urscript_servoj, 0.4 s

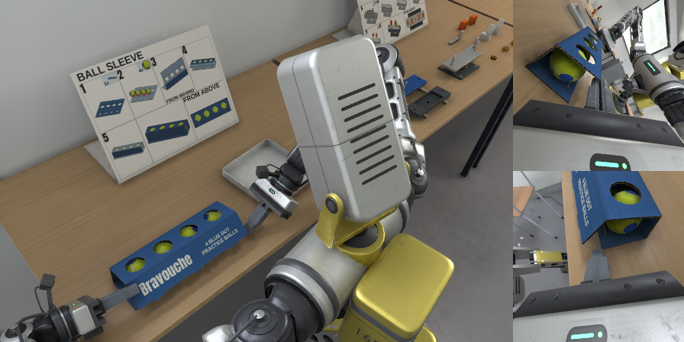R joints 123 49 -146 141 -124 8 27, 300 -56 27, 13 73 -67, 99 -17 0, 0. L joints 76 75 -101 89 -8 85 -67, 353 250 71, -23 -97 -9, -67 9 73, 2. Torso joints 285. Base. Camera -110 495 899, 42 -57 -70, -77 -64 6
servoj([2.1405, 0.8540, -2.5519, 2.4529, -2.1677, 0.1310, 0.4657]) # right
rq_move(255) # right
servoj([1.3258, 1.3052, -1.7602, 1.5616, -0.1319, 1.4902, -1.1625]) # left
rq_move(251) # left
set_torso([0.285])
set_base([0.000, 0.000, 0.0000])

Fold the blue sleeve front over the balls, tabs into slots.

servoj([2.1408, 0.8540, -2.5528, 2.4529, -2.1676, 0.1301, 0.4663]) # right
rq_move(245) # right
servoj([1.3188, 1.3090, -1.7507, 1.5672, -0.1399, 1.4778, -1.2101]) # left
rq_move(254) # left
set_base([0.000, 0.000, 0.0001])
